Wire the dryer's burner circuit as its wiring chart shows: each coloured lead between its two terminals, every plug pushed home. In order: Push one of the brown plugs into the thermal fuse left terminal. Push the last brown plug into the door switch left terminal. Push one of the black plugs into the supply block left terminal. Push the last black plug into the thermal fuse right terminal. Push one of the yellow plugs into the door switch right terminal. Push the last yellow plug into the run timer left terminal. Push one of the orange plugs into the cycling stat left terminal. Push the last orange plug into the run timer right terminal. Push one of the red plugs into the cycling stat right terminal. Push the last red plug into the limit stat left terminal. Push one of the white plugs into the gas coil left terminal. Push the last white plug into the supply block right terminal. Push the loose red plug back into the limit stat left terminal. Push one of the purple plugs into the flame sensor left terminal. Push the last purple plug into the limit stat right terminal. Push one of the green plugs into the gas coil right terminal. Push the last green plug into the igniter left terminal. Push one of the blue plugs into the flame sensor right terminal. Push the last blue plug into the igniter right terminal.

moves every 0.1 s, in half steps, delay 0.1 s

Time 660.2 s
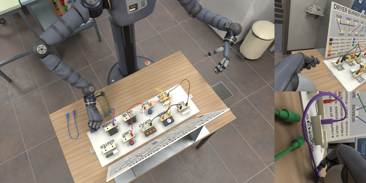C563 R425781335463569438573481434001t513536625i515560626m506544574r490540566l479539559e377690404 L593749420424559473473509596096t515512623i521394624m504394625r487393622l472396602e582744519

Rt503506497i501493497m500500498r500500498l500500499
Rt503508497i501491496m500500497r500500497l501500497
Rt503507498i501493498m500500497
Rt502508498i501493498m500500497r500500497l501501497
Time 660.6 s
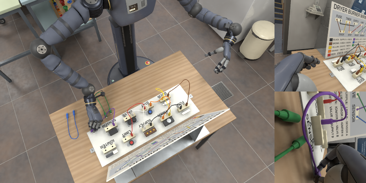C563 R425781334463570438573480434000t513536624i516559625m506544571r490540563l479539557e378690404 L593749420424559473473509596096t515512623i521394624m504394625r487393622l472396602e582744519

Rm500500497r500500497l501500498
Rm500500497l500500498
Rt503508498m500500497r500500497l500500498
hold
R500500500m500500497r500501497l500501498
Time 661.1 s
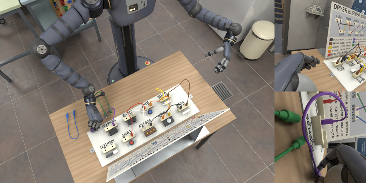C563 R425781335463570438573480434000t513536624i516559625m507544567r490540559l479540553e377690404 L593749420424559473473509596096t515512623i521394624m504394625r487393622l472396602e582744519

R500490500503500496500
R501478497507500492500t502506498i501494498m500500497l500501498
R504470494512502488500t501504499i500497499r500502499l500501499
R506470490518502482500t500503499m500500501r500501501l500501501
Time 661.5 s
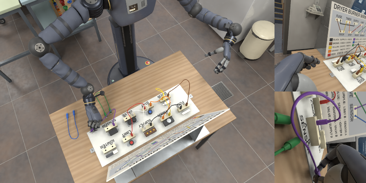C563 R425777334467574442571480433001t515536624i516559625m507544564r490541557l478541552e375688407 L593749420424559473473509596096t515512623i521394624m504394625r487393622l472396602e582744519

R507470488523502478500r500501502l500500502
R509470487522502476500m500500503
R509472487522502476500
R509474487522502476500
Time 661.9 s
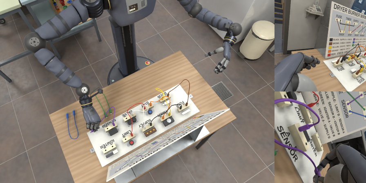C563 R427772332479587456567480429001t514536624i516559625m507544567r490542559l478541553e372684410 L593749420424559473473509596096t515512623i521394624m504394625r487393622l472396602e582744519

R511474486522502476500m500500501r500499501l501499501
R512476488522502476500
R512478488522502476500
R516480488522502476500e507484488
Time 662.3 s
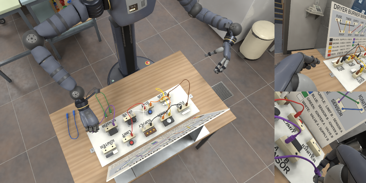C563 R430767330495596471563480424001t514536624i516559625m507544568r490541560l479540554e371682410 L593749420424559473473509596096t515512623i521394624m504394625r487393622l472396602e582744519

R518484487521502479500
R516488488518502482500
R517492490516502483500
R515492490515502484500
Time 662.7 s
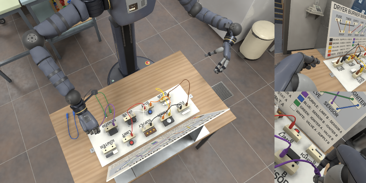C563 R435764328508598484559482421001t514536624i516559625m507544568r490541560l479540554e374678407 L593749420424559473473509596096t515512623i521394624m504394625r487393622l472396602e582744519

R513490489514502487500
R511490490512502488500
R513492489513502485500
R515490489517502481500
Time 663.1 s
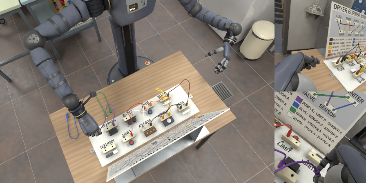C563 R438762326518598493556484419001t514536624i516559625m507544568r490541560l479540554e376679404 L593749420424559473473509596096t515512623i521394624m504394625r487393622l472396602e582744519

R521486488523502478500
R524486486522502476500
R526488485522502476500
R524490484522502476500
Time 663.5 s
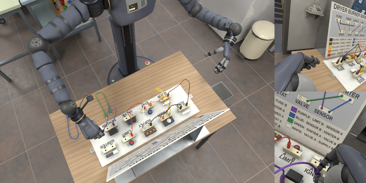C563 R443760323534594508552488416001t514536624i516559625m507544568r490541560l479540554e380683401 L593749420424559473473509596096t515512623i521394624m504394625r487393622l472396602e582744519

R528490484522502476500
R535498485520502477500e530534479
R544506486520502477500
R550514489521502479500e539546479
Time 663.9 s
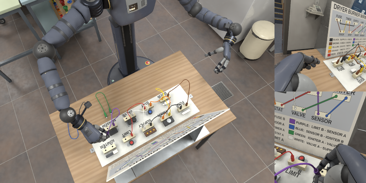C563 R451759321550584522550493414001t514536624i516559625m507544568r490541560l479540554e386689397 L593749420424559473473509596096t515512623i521394624m504394625r487393622l472396602e582744519

R555514489519502480500
R556518491519502480500e547552482
R553518490516502481500
R542528495512502488500e545550492
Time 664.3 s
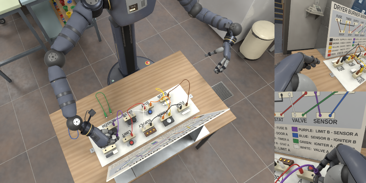C563 R463762319562572532548498412001t514536624i516559625m507544568r490541560l479540554e396699393 L594749420424559473473509596096t515512623i521394624m504394625r487393622l472396602e582744519

R531528496507502492500
R518524500
R511514499e514518498
R508510498500500500500
